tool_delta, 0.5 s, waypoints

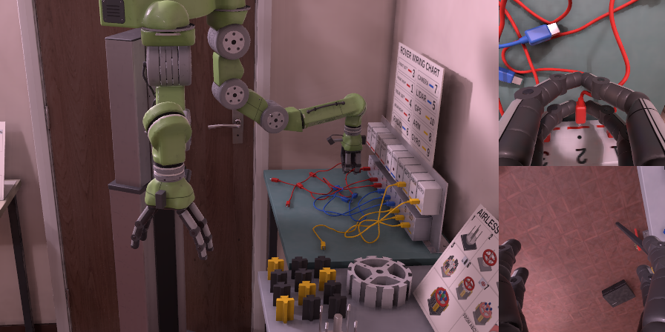R -152 621 1142, 0 100 0, 96 0 -29, 126, tips 18 -74 147, 18 74 147, -18 74 147, -18 -74 147. L 374 854 2145, 2 99 10, -9 -10 99, 0, tips 18 4 145, 18 -5 145, -18 -12 146, -18 10 146. Base. Camera 918, 0 37 93, 100 -1 0

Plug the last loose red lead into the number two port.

R500500500 L486499511500499500500t500475482i500536472m500541471r500459471
